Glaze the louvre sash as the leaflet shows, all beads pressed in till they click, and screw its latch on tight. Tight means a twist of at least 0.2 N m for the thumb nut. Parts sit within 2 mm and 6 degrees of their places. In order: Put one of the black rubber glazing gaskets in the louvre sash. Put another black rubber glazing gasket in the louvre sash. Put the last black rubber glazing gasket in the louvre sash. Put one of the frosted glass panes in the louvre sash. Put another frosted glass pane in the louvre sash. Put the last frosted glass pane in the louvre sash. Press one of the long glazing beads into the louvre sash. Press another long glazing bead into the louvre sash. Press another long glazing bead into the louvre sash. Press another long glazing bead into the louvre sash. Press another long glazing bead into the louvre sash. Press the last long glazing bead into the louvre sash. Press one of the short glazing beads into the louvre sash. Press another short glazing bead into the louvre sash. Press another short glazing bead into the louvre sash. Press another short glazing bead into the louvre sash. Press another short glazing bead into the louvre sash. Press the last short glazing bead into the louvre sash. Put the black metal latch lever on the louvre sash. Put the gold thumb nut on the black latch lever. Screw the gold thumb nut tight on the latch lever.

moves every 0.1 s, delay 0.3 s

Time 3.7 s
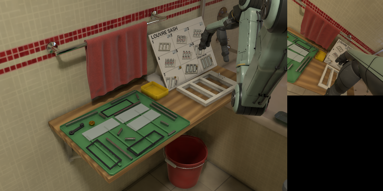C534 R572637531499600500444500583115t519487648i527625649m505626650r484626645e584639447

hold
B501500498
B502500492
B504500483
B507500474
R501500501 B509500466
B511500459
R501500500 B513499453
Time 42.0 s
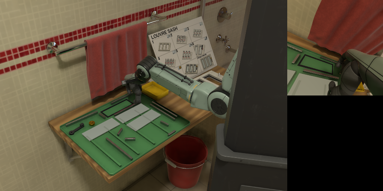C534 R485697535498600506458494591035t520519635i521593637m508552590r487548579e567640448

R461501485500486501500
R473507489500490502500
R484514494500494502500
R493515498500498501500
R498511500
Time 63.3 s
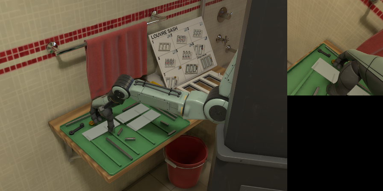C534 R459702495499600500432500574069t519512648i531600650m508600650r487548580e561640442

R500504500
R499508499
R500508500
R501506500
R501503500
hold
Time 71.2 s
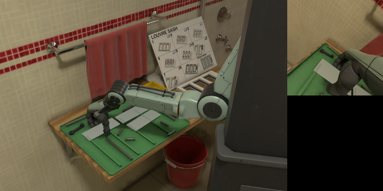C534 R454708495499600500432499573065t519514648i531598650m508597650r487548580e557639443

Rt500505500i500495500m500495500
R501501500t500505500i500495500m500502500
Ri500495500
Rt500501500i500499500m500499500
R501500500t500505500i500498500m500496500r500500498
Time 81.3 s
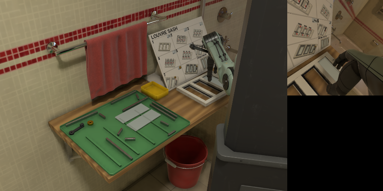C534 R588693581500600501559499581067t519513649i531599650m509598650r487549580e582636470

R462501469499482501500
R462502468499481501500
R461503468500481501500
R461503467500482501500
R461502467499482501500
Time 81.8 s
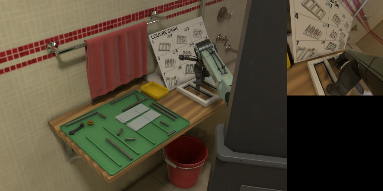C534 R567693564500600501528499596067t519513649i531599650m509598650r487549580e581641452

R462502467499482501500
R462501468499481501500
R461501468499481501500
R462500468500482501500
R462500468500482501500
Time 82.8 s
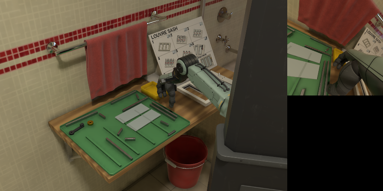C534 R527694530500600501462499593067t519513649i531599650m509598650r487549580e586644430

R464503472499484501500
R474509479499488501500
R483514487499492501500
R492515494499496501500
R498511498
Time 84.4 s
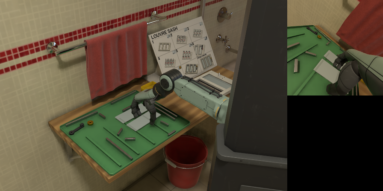C534 R501705510500600500429500570067t519513649i531599650m509598650r487549580e586644430

R502501498m499501500
R504501497i500499500
R504501497
R503501497
R500501501
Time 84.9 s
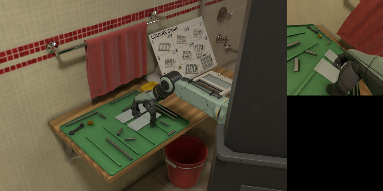C534 R502706509500600501429499570067t519513649i531599650m508599650r487549580e587644430

R496501504i500499501
R496504504m500499501
R498507503m500499500
hold
R501503499i500501500m501500500
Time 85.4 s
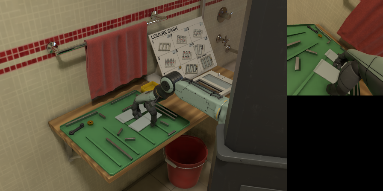C534 R502706509500600501429500570067t519513649i531599650m508599650r487549580e587644430

Ri500501499
Rt501500500i500501499
Rt501502500i500499500m500498500
Rt501506500i500495500m500495500
Rt500509500
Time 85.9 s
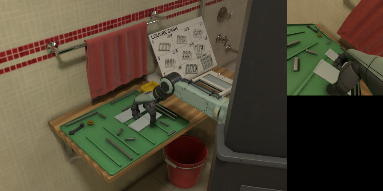C534 R501707510500600501429499570066t519514649i531598650m508598650r487549580e586644431

Rt500505500i500495500m500495500
R500502500t500505500i500495500m500495500
R500502500t500499500i500495500m499500500
Rt500501500i500501500m500499500
R501501499t501505500i500499500m500498500r500500499
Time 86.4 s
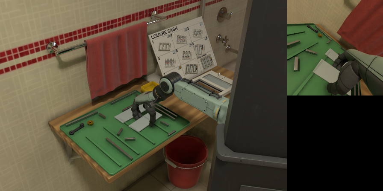C534 R502707510500600500429500570057t519517649i531593650m508593650r487549580e586644431

R501500499t501509499i500498500m500496499r500500496
R501499500t501509499i500496500m500495499
R500497500t501510499i499495500m500494499r500500496
R500494500t500509499r500500497
R500490500r500500497
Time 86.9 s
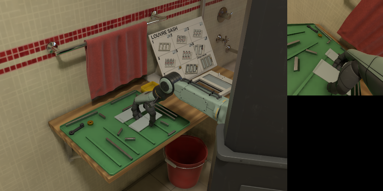C534 R502707510500600501429500570055t519518649i531592650m508593650r487549577e586644431

R502481501500501500500i500495499r500501497
R505473505500503500500
R515479513501509500500r500501497
R526490521501515500500
R530497525501517500500t500510499r500501497
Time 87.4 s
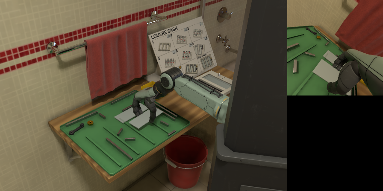C534 R502703510500600501429500570054t519518649i530591650m508592650r487549572e587644430

R530498527501518499500
R530498527502518499500
R529498526502518499500
R529498526502517498500
R529497526502517498500
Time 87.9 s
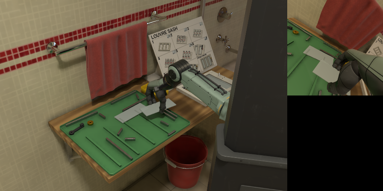C534 R517696522500600502452498588054t519518649i531591650m508592650r487551568e587644429

R529497527502518498500
R529498527501518498500
R529499527501518498500
R529498527502518499500
R529498527502518498500
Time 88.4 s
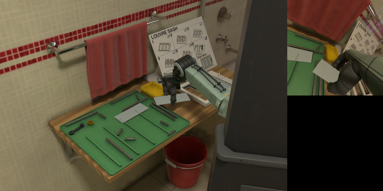C534 R533695536503600504484497599054t519518649i531591650m508592650r487551568e585644432

R529498527501518498500
R528498526501517498500
R527496526501517498500
R528496526501518498500
R530497527501518497500
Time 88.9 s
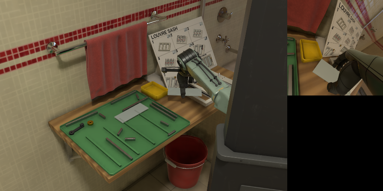C534 R549694551506600504518495598054t519518649i531591650m508592650r487551568e582643440

R530497527501518497500
R529497526501518498500
R529497526501518498500
R529497526500517498500
R527497526500516498500
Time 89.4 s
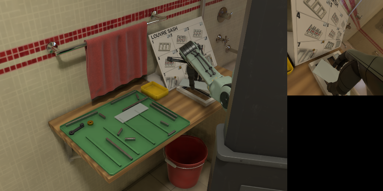C534 R565693565510599502549493587054t519518649i531591650m508592650r487551568e578641453

R525499524500515498500
R518506517500511498500
R512513510500507499500
R505514505
R502511502501501499500
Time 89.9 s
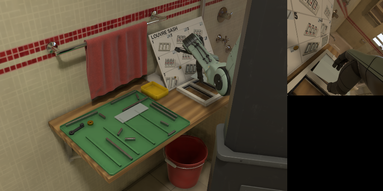C534 R580692578513599499573492568054t519518649i531591650m508592650r487551568e575635471

R500506500
hold
hold
hold
R499504502496502497500
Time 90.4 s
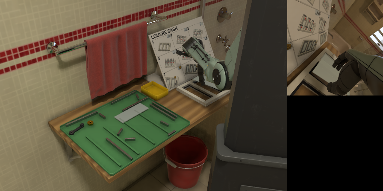C534 R582698580514599498576491565054t519518649i531591650m508592650r487551568e575633476

R497507504493503494500
R497507504494502495500
R498506502
R499503499498500499500
R498500498
R499501500497501502500
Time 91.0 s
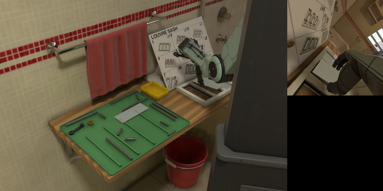C534 R582701581519598491577491563054t519518649i531591650m508592650r487551568e572628483

R500503502495501504500
R499503504495501504500
R499502503497501502500
R499501501498500501500
hold
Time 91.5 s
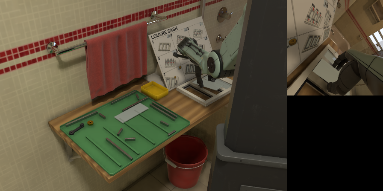C534 R581702581517597485578496563054t520518649i531591650m508592650r487551568e571626486

hold
Rt500507500i500497500m500496499r500501500
Rt500502500i500499500m500499500r500501500
Rt500499500i500501500m500501500r500499500
Rr500499500
Rt500499500i500502500m500501500
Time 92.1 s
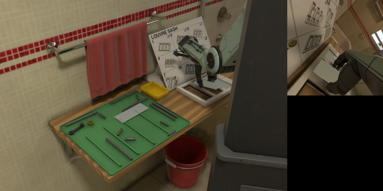C534 R581702581516597482578499562054t519518649i530591650m508592650r487551568e571624489

Rt500498500m500502500
Rt500496500i501504500m500504500
Rt500496500i501508500m500506500r500499503
Ri501509500r500499506
Ri501508500r500499506
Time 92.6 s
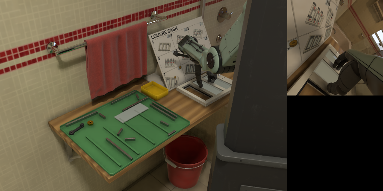C534 R580702581515597482578499563058t519516649i530592650m508594650r487551568e571624489

R501500499t501500500r500499507
R501490498501499501500r500499506
R500481497502499502500i500500501
R499482492505497505500i500497501
R500488487507494507500i500496500r500500501
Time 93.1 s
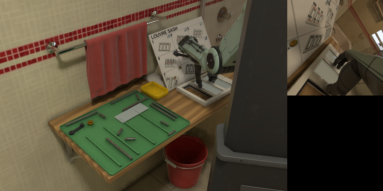C534 R580702581515597482578499563068t519513649i531602650m508599650r487549575e571624489

R500492485508493507500
R500492486508494507500
R500494488506495506500
R499496492504496505500
R499498495502498503500
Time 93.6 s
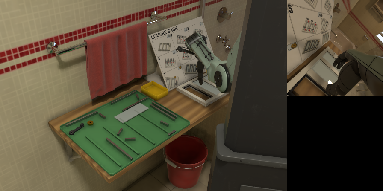C534 R580694576506600495572499569066t520513649i531598650m508599650r487548580e576634473

hold
hold
hold
R500499500
R494500497500497500500
R484501491500493500500
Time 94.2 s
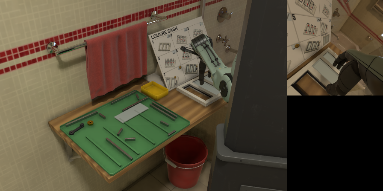C534 R579693573500600501569500573066t520513649i531598650m508599650r487548580e579638464

R473502485500488500500
R464501481500484500500
R460501478500483500500
R459502476500482501500
R459502476500482501500
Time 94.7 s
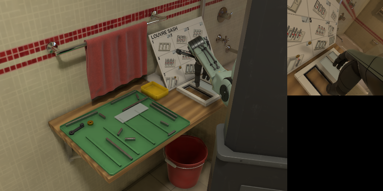C534 R571693569500600500558500581066t520513649i531598650m508599650r487548580e579639460

R459501476500482501500
R459501476500481501500
R459502477500481501500
R459502478499482501500
R458502477499482501500
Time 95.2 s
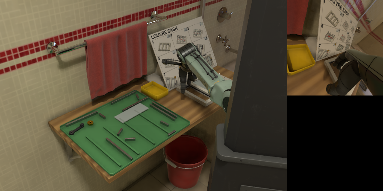C534 R548694556500600501527499596066t520513649i531598650m508599650r487548580e579642448

R457502477500482501500
R457502477500481501500
R457502477499481501500
R457502476499482500500
R457502476500482501500
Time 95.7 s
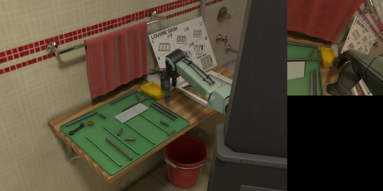C534 R525695543500600501493499600066t520513649i531598650m508599650r487548580e579643442

R457501476499482501500
R457501477499482501500
R458500478500481501500
R459500478500482501500
R460500478499483501500
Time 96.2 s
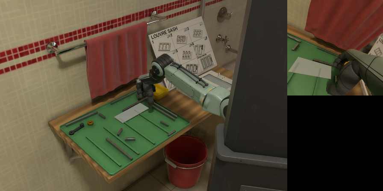C534 R503696531500600500462500593066t520513649i531598650m508599650r487548580e576643441

R466504482499486501500
R476511487499490501500
R487514492499494501500
R495513497
R500509500
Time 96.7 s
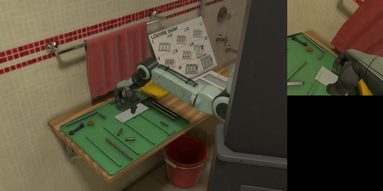C534 R481697519500600500434500575066t520513649i531598650m508599650r487548580e570642444

R501504501
hold
hold
hold
hold
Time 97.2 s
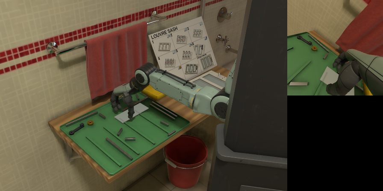C534 R478702518499600500431500572066t520513649i531598650m508599650r487548580e569641445

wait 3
R501507500
R502514499501500500500
R501515499
R500511500
R500505500500500500500
Rt500501500
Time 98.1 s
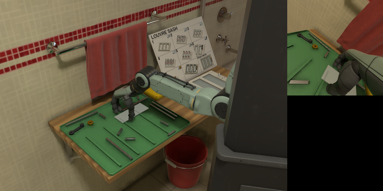C534 R479706518499600500431499572066t520513649i531598650m508599650r487548580e569641445

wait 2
Rt500503500i500496500m500496500
Rt500507500i500493500m500493500
R501508499t500510500i500490500m500490500
R502518499t500512500i500490500m500489500
R505523496500500499500i500495500m500495500
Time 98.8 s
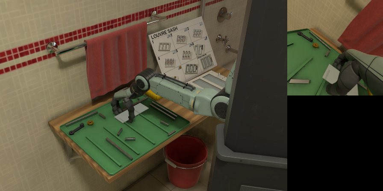C534 R479707518499600501431499572065t520513649i531596650m508597650r487548580e569641445

R510524491t500501500i499499500m500499500
R513524488t501505499i499498499m500498499r500500499
R514525487t501507500i499494499m500495499r500500496
R513524488t501506500i499492499m500493499
R512524490r500500496
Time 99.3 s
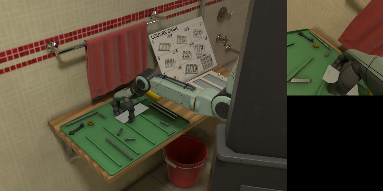C534 R479708517499600501431499572056t519517648i531591650m508592650r487548580e569641445

Rr500500497
Rr500500497
Rr500501497
R509521493
R509515493r500501497
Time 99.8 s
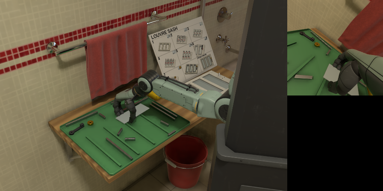C534 R481708516498600501431498572054t519522647i531594650m509595650r487549574e571642443

R508510493
R507506495r500501497
R505503496
R503501498
R501500499i500495499m499495499r500501499
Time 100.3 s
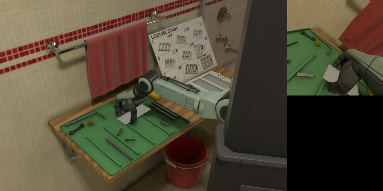C534 R482708515499600501431499572054t519519648i531592650m509592650r487550570e572642442

Rt501508499
Rt501509499i500496500
Rm500496499
hold
Rt500504500i500498500m500498500
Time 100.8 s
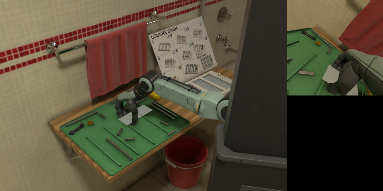C534 R483707514500600501431500572055t519516649i531590650m508590650r487551567e573642441

Rt500499500i500500499m499500500
Ri500501500m500501500
Ri500501500
Rt500499500i500501500m500501500
Ri500502500m500502500
R500500500t500495500i500506500m500505500r500500501
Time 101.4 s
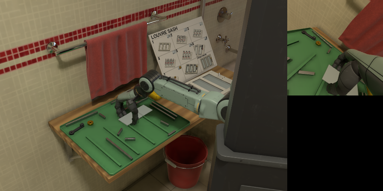C534 R483707514500600500431500572057t519515649i531591650m508591650r487551567e573642441

Rt500496500i500509500m500507500r500498506
Rt500499500r500497508
Rt500502500i500502500r500498508
R504500503r500499506
R510500508500499500500t500502500
R515500512r500500502
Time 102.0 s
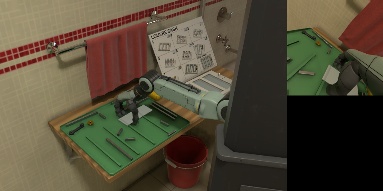C534 R483707514500600500431500572069t519511649i531600650m508599650r487549574e573642441

R516500516500499501500
R514500514500499501500r500500501
R509501508500499500500
R505501504
hold
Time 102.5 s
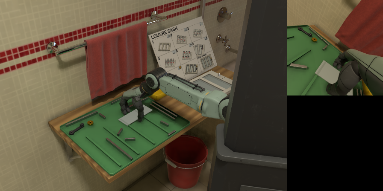C534 R489707520499600500430499571067t519513649i531599650m508599650r487548579e575643441

R501501500
hold
Rm500499500
Rt500504500i500496500m500496500
Rt500507500i500493500m500493500
Rt500510500i500495500m500490500
Rt500504500i500495500m500495500
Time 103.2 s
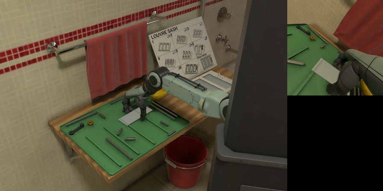C534 R491707521499600500429499571067t519513649i531599650m508599650r487548580e576643441

Rt500499500i500495500m500501500
R500500500t500502500i500499500m500498500
R500499500t501507499i499499499m500496499r500500498
Rt501511499i499498500m500495499r500500496
R500498500i500497500
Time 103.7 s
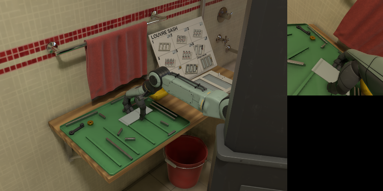C534 R491707521500600500429499571056t519517649i531592650m508593650r487548580e576643442

R500497500i500495500m500494499r500500496
R500495500r500500497
R500493501r500500497
R500486501m500495499r500501497
R501476503500502500500
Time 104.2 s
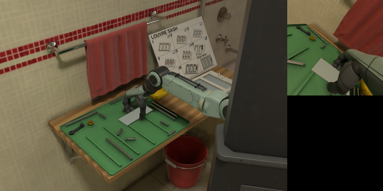C534 R491707521500600500429499571055t520519649i531593650m508592650r487548575e576643441

R509477506500506500500r500501497
R521487512501512500500
R528496515501516499500r500501497
R529498515501517499500
R528497516502518499500
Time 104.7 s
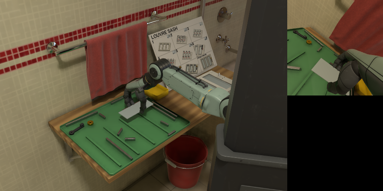C534 R492699522499600501431499572054t520519649i531592650m508592650r487549571e576643441

R527497516502518499500t500509499r500501499
R528498516501517499500
R529498517501517499500
R528498517502518498500
R527499516502518498500
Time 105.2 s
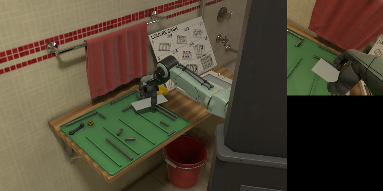C534 R508696531500600503459498591054t520519649i531592650m508592650r487551567e580643438

R527499516501517498500
R528498517501517498500
R528498517502518498500
R528498517501518498500
R528498518501517498500
